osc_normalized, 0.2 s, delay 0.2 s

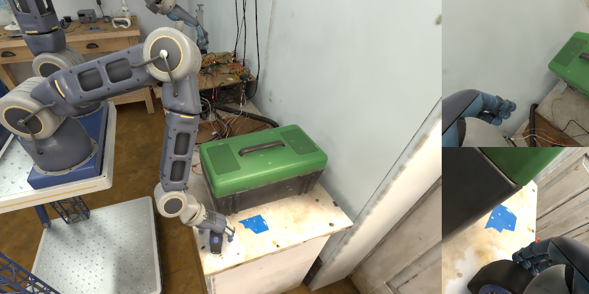R 563 -380 46, 0 0 -100, 95 -33 0, 72, tips 13 -3 105, 18 82 105, 3 81 105, -10 82 102. L 607 1 467, 0 0 -100, -100 0 0, 81, tips 13 10 103, 18 -89 104, 3 -89 105, -11 -90 102. Camera 480 -718 688, 22 72 -65, 95 -30 -1

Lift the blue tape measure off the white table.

[0.000, 0.000, 0.000, 0.000, 0.000, 0.000, -0.48, 0.001, 0.009, 0.001, 0.000, -0.013, 0.000, 0.000, -0.015, 0.000, 0.000, -0.016, 0.000, 0.000, 0.000, 0.000, 0.000, 0.000, 0.000, -1.00, 0.000, 0.000, 0.000, 0.000, 0.000, 0.000, 0.000, 0.000, 0.000, 0.000, 0.000, 0.000]
